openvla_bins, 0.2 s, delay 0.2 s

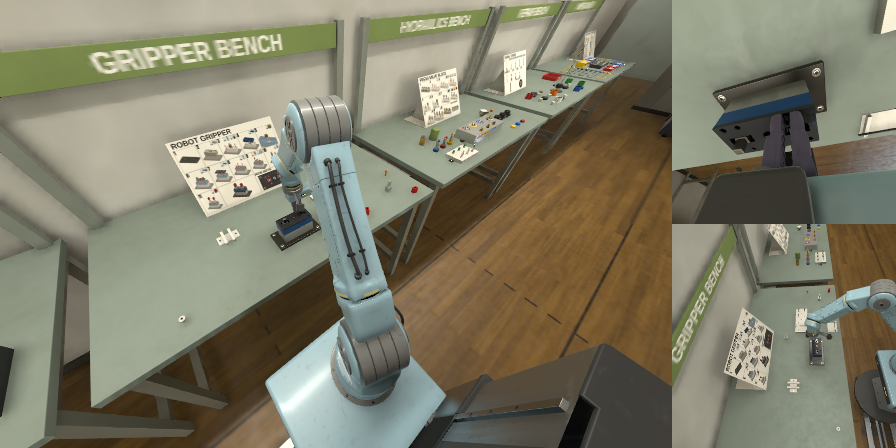R -147 -56 831, 0 68 73, 83 -41 38, 7. Base. Camera 665, 0 -68 -73

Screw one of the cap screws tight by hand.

128 128 128 129 145 147 0 128 128 128
